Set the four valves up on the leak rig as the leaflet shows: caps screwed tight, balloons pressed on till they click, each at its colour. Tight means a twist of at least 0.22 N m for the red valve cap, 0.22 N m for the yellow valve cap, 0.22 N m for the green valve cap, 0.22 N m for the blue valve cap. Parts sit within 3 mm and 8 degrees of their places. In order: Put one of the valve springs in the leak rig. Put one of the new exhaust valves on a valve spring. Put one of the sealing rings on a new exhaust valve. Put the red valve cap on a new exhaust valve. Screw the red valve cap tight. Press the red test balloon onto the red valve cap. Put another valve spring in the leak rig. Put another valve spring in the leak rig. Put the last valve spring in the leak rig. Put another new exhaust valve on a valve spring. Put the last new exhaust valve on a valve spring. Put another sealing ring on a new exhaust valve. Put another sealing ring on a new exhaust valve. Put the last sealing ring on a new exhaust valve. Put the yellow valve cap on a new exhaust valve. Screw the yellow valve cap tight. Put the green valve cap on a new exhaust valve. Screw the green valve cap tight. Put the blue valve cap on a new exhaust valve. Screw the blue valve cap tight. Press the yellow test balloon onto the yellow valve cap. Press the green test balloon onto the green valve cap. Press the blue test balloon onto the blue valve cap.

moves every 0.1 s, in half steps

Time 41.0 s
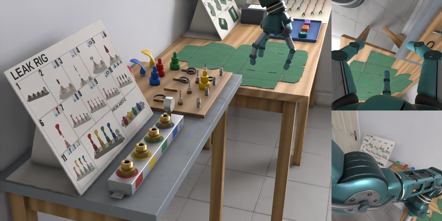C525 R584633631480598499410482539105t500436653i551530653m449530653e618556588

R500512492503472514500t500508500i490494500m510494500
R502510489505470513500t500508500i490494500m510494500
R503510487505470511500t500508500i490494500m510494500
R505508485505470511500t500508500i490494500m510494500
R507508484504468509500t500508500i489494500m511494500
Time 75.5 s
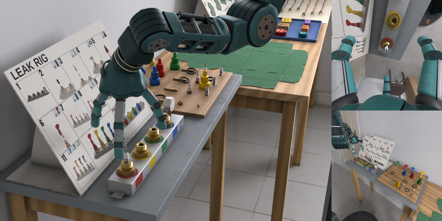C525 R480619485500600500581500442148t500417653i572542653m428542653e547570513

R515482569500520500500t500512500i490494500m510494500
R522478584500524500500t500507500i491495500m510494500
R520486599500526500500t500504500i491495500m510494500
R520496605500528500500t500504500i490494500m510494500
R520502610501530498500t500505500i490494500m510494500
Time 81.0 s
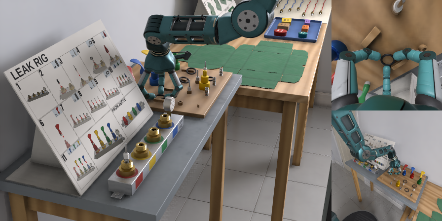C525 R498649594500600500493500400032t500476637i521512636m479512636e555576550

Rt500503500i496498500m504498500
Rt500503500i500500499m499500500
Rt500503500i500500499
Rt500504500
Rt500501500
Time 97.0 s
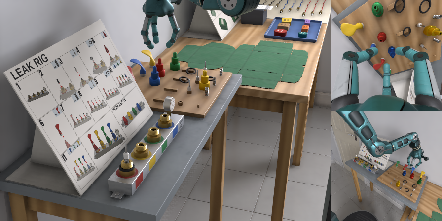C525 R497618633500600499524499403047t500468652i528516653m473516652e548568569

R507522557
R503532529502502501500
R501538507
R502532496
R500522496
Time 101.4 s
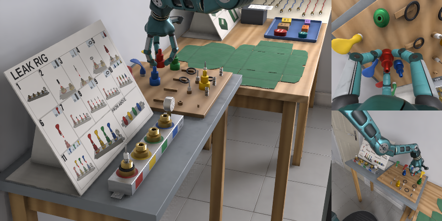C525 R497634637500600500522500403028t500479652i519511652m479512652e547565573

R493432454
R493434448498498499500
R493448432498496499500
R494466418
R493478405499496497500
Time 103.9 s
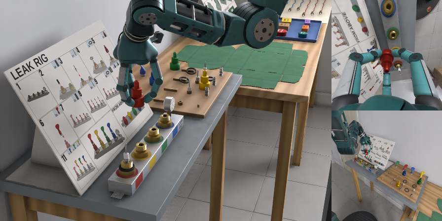C525 R484614515500600501544501410028t500479652i519511652m480512652e550574524

R487500400498494499500i480490489
R488502407i480490489
R488506417500496500500i480490489
R486506428499496502500i480490490
R488506435497494501500i480490490
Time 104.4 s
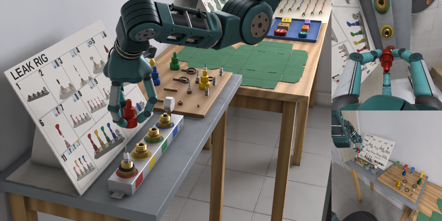C525 R481616492500600501548501412028t500479652i519511652m480512652e544568513

R491504447i480490490
R493504463i480490489m521489489
R497502481i480490489m521489489
Ri480491489m521489489
Ri480491490m521489489
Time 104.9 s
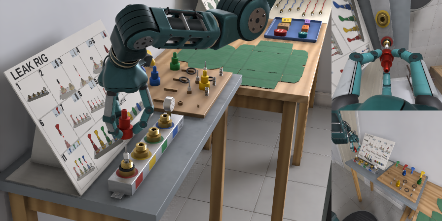C525 R480616483500600500550500413028t500479652i519511652m480512652e541564508

Ri480491490m521489489
R500500500i480491490m521489489
Ri480491490m521489489
R500500500500494500500i480491490m521489489
R500500500500488500500i480491490m521489489
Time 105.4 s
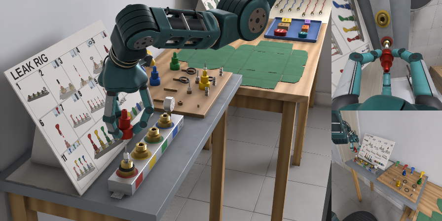C525 R480616483500600500551500414028t500479652i519511652m480512652e541565508

R500500500502478501500i480491490m521489489
R500502500502470501500i480491490m521489489
R500504500500464500500i480491490m521489489
R500504500500464500500i480491490m521489489
R500502500500464500500i480491490m521489489
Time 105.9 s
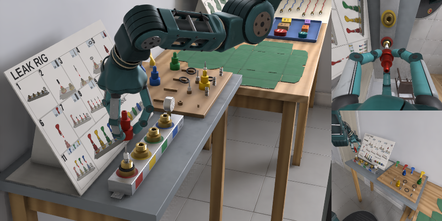C525 R479617483500600500571500430028t500479652i519511652m480512652e544567510

R502504501500464500500i480491490m521489489
R502504501500464500500i480491490m521489489
R500504500499462502500i480491490m521489489
R500504500499462502500i480491490m521489489
R500504500502464501500i480491490m521489489
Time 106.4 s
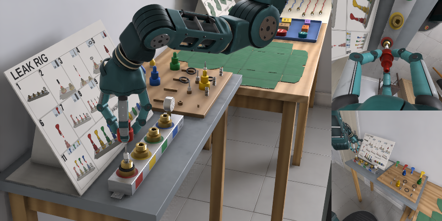C525 R480618483500600500590501457028t500479652i519511652m480512652e548571514

R500502500502464501500i480491490m521489489
R500502500500464500500i480491490
R502504501500464500500i480491490
R502504501500464500500i480491490
R500502500499464502500i480491490
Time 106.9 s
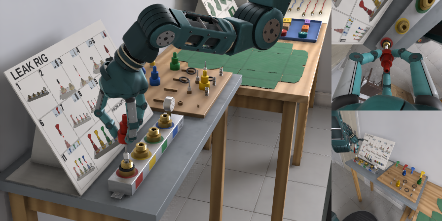C525 R480619483499600501599501487028t500479652i519511652m480512652e551573517

R500504500499464502500i480491490
R500504500500464500500i480491490
R500504500500464500500i480491490
R500504500500468500500i480492490
R500502500500474500500i480492490
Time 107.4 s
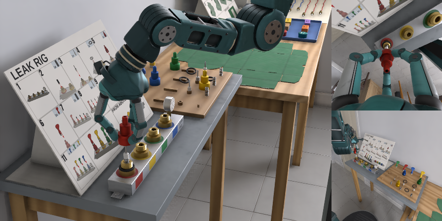C525 R480620483498600501598501519028t500479652i519511652m480512652e553574520

R500500500500484500500i480492490
Ri480492490
Ri480492490
Ri480492490
Ri480492490
R500504500i480492490
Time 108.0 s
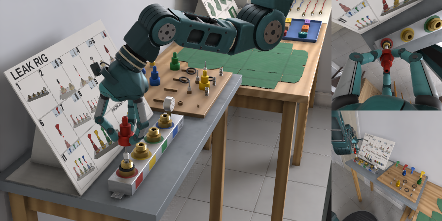C525 R480620483498600501597501526028t500479652i519511652m480512652e553574521

R500510500i480492490
R500518500i480492490
R502526501i480492490
R502530501i480492490
R500530500i480492490
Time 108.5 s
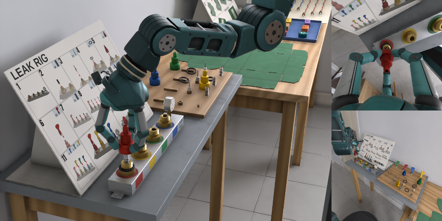C525 R480626483498600501597501525028t500479652i519511652m480512652e554575521

R500526500i480492490
R500522500i480492490
R500518500i480492490
R500516500i480492490
R500514500i480492490m521489488
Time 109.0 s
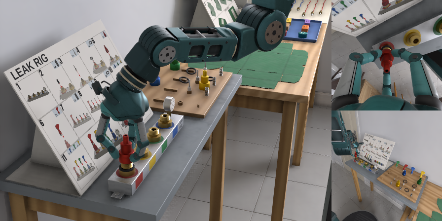C525 R480631483498600501597501525028t500479652i519511652m480512652e554575521

R500514500i480492490
R500514500i480492490
R500510500i480492490m520489489
Ri479492490m520489489
R501502498i479492490m520489489
Ri479492490
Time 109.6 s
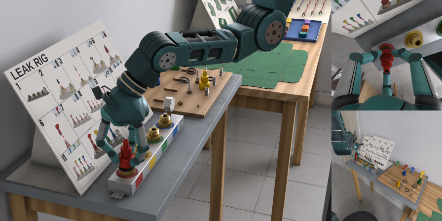C525 R480634483498600501597502525028t500479652i519511652m480512652e554575521

Ri479492490
Ri479492490m520489489
Ri479492490m520489489
R501504498i479492490m520489489
Ri479492490m520489489
R503508499i479492490m520489489
Ri479492490m520489489
R501510498i479492490m520489489
Ri479492490m520489489
Ri479492490m520489489
Ri479492490m520489489
Ri479492490m520489489
Ri479492490m520489489
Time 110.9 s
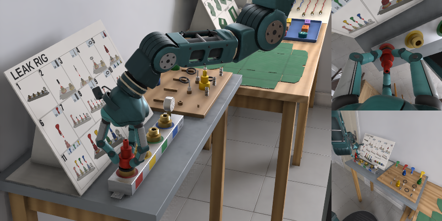C525 R479634483498600501597502525028t500479652i519511652m480512652e554575521

R503508499499508497500i479492490m520489489
R501506498499522497500i479492490m520489489
R501506498501532498500i479492490m520489489
R501506498500538500500i479492490m520489489
R501506498500538500500i479492490m520489489
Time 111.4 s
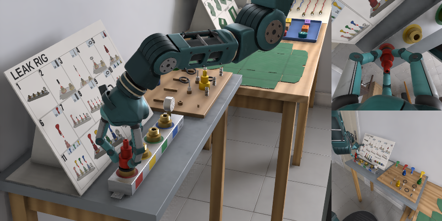C525 R479634483498600501600502503028t500479652i519511652m480512652e553574520

R501506498500538500500i479492490m520490489
R501506498500538500500i479493490m520490489
R501506498500540500500i479493490m521490489
R501506498501540498500i479493490m520490489
R501506498501538498500i479493490m520490489
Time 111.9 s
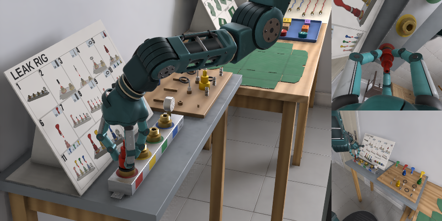C525 R479634483499600502596502473028t500479652i519511652m480512652e550572516

R500506500500538500500i479493490m520490489
R500506500500538500500i479493490m520490489
R499506497500540500500i479493490m521490489
R499506497498540499500i479493490m521490489
R499506497498538499500i479493490m520490489
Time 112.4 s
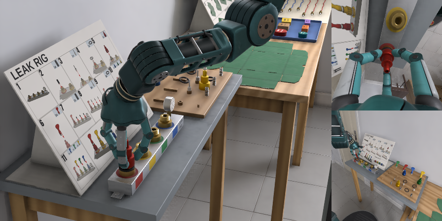C525 R479634483499600502580501440028t500479652i519511652m480512652e546569511

R499506497500538500500i479493490m520490489
R499506497501538498500i479493490m521490489
R498506499500540500500i478493490m520490490
R498504499500540500500i479493490m520490490
R498504499500538500500i478493490m521490490
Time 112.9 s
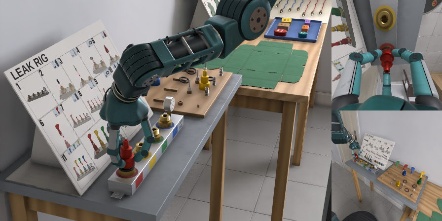C525 R480634483500600502556502417028t500479652i519511652m480512652e541564507

R498506499500538500500i478493490m521490489
R498506499500538500500i478493490m521490489
R498504499500538500500i478493490m521490489
R498504499500540500500i478493490m521490489
R498506499500540500500i478493490m521490489
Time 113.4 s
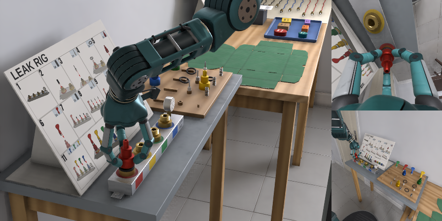C525 R480634483501600502525502403028t500479652i519511652m480512652e535558503

R496506498498538499500i478493490m521490489
R496504498498530499500i478493490m521491490
Ri478493490m521491490
R496504498500506500500i478493490m521491490
Ri478493490m521491490
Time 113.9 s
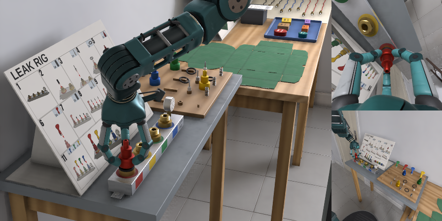C525 R480634483502600501509501400028t500479652i519511652m480512652e530552501

Ri478493490m521491490
Ri478493490m521491490
R498504499499500502500t500507497i489496496m511495496
R497502501498500504500t500499500i499500500m501500500
R499502502497500503500i501500500m499500500
Rt500499500i501501500m499501500
